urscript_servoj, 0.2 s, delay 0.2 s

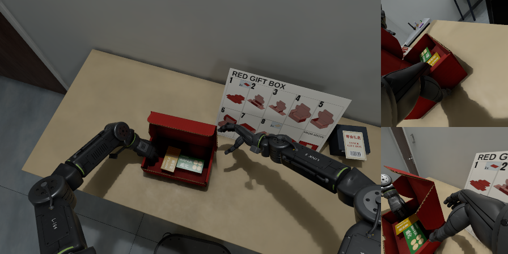R joints 89 30 -125 83 13 14 132, 551 -8 167, -30 68 -67, 91 41 0, 72, tips 12 -4 105, 17 81 105, 3 82 105, -11 82 103, -23 82 89. L joints 44 48 -68 68 108 -65 -95, 473 270 14, -1 0 -100, 10 99 0, 3, tips 12 -32 104, 16 -48 104, 3 -48 103, -11 -48 103, -23 -48 91. Torso joints 788. Base. Camera 220 43 1027, 38 8 -92, 21 -98 0
servoj([1.5531, 0.5292, -2.1863, 1.4569, 0.2350, 0.2400, 2.3068]) # right
rq_move(26) # right
set_thumb([0.012, -0.004, 0.105]) # right
set_index([0.017, 0.081, 0.105]) # right
set_middle([0.003, 0.082, 0.105]) # right
set_ring([-0.011, 0.082, 0.103]) # right
set_little([-0.023, 0.082, 0.089]) # right
servoj([0.7759, 0.8447, -1.1816, 1.1872, 1.8819, -1.1284, -1.6518]) # left
rq_move(244) # left
set_thumb([0.012, -0.032, 0.104]) # left
set_index([0.016, -0.048, 0.104]) # left
set_middle([0.003, -0.048, 0.103]) # left
set_ring([-0.011, -0.048, 0.103]) # left
set_little([-0.023, -0.048, 0.091]) # left
set_torso([0.788])
set_base([0.000, 0.000, 0.0000])

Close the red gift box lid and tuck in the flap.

servoj([1.5525, 0.5293, -2.1856, 1.4574, 0.2347, 0.2390, 2.3064]) # right
rq_move(27) # right
set_thumb([0.013, -0.004, 0.105]) # right
servoj([0.7757, 0.8449, -1.1813, 1.1869, 1.8823, -1.1285, -1.6526]) # left
rq_move(227) # left
set_thumb([0.013, -0.029, 0.104]) # left
set_index([0.016, -0.051, 0.104]) # left
set_middle([0.003, -0.051, 0.104]) # left
set_ring([-0.011, -0.051, 0.103]) # left
set_little([-0.023, -0.051, 0.091]) # left
set_base([0.000, 0.000, 0.0002])
